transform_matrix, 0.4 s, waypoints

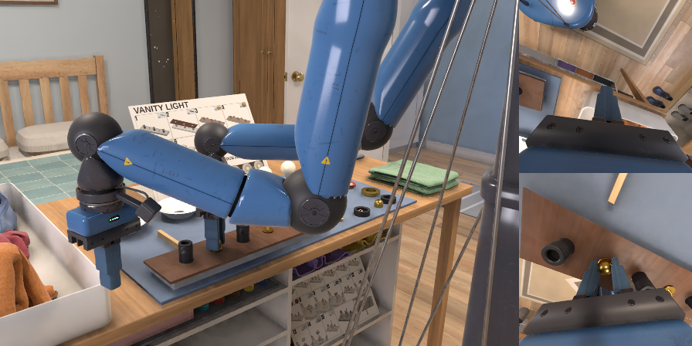R 441 107 854, 0 0 -100, 41 -91 0, 24. L 370 420 930, 0 0 -100, 0 100 0, 0. Base. Camera -226 811 1319, 58 -75 -31, -79 -61 0
right matrix: 0.913 0.408 -0.002 0.441 0.408 -0.913 0.003 0.107 -0.001 -0.003 -1.000 0.854; gripper: 0.024
left matrix: -1.000 -0.001 -0.002 0.370 -0.001 1.000 0.001 0.420 0.002 0.001 -1.000 0.930; gripper: 0.000
base: 0.000 0.000 0.000

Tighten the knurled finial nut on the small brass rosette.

right matrix: 1.000 -0.018 -0.001 0.441 -0.018 -1.000 0.003 0.107 -0.001 -0.003 -1.000 0.854; gripper: 0.000
left matrix: -1.000 -0.001 -0.002 0.370 -0.001 1.000 0.002 0.420 0.002 0.002 -1.000 0.930
